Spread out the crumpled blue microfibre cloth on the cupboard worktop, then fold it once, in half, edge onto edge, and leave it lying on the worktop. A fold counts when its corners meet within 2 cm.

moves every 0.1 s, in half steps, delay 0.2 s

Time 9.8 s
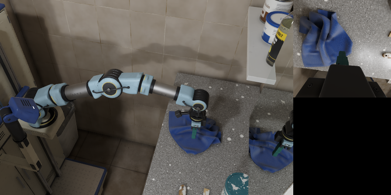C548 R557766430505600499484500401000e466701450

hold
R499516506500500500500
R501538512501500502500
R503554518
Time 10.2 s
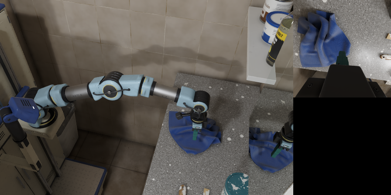C548 R558768430505600499485500401000e467702450

R506556518500500503500
R505550516
R501540512501500502500
R499528508501500502500
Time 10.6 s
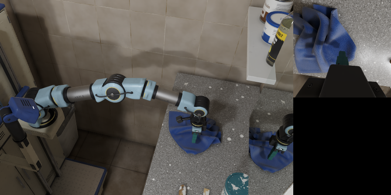C548 R559780434503600499485500401000e469708451

R499520506
R500512510
R500506520
R499502536501500502500
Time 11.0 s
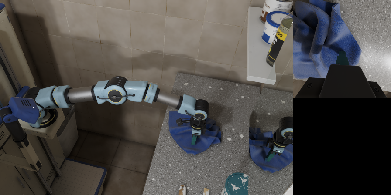C548 R559785436502600500485500401000e470711452

R498500548
R500500550500500503500
R499498546
R497486527
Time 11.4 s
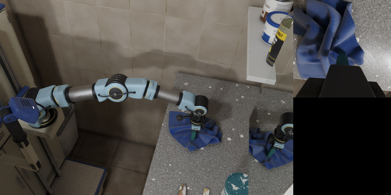C548 R559785445500600500485500401000e470711457

R498474511
R500462497
R497456490
R493454473
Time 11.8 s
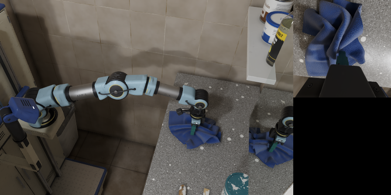C548 R559781448500600500485500401000e470710458

R488454454
R485464442
R482478439
R484488452
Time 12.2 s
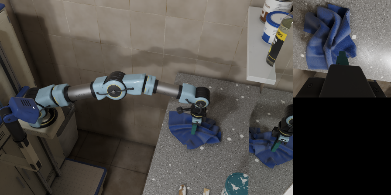C548 R557772439500600500485500401000e468705453

R488492464
R493496483
hold
hold
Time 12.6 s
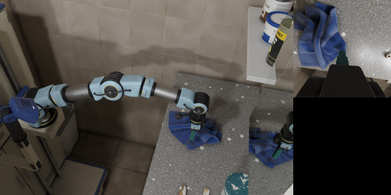C548 R555770431500600500485500401000e467702450

hold
R493512510
R483526520
R474536529e487466537
R472542533
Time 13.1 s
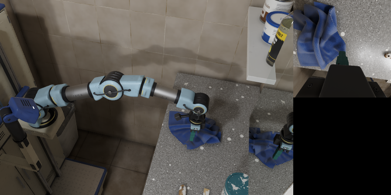C548 R554773433500600500485500401000e466699452

R477538529
R481530521
R488524514
R493518508
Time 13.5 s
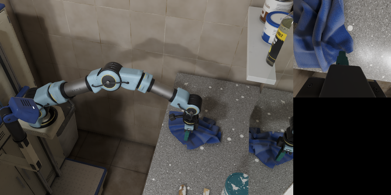C548 R549781439500600500485500401000e464694459

R492512506500502500500
R487508509500506500500
R478502514500512500500
R467500516500516500500
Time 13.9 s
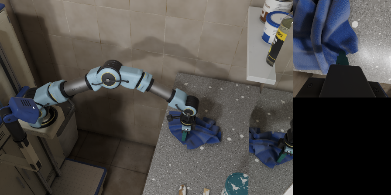C548 R547785441500600500484500401000e463693460

R462500513500518500500
R460500507500518500500
R463498500500514500500
R466496495501512502500
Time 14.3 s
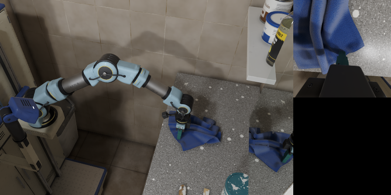C548 R540785444500600500472500404000e459686464

R478486494
R489474495
R501462492
R511456487500498500500
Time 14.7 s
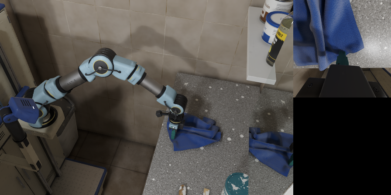C548 R535784443500600500465500406000e456681464

R522458476500490500500
R530462466500482500500
R528474464500480500500
R523484471500480500500
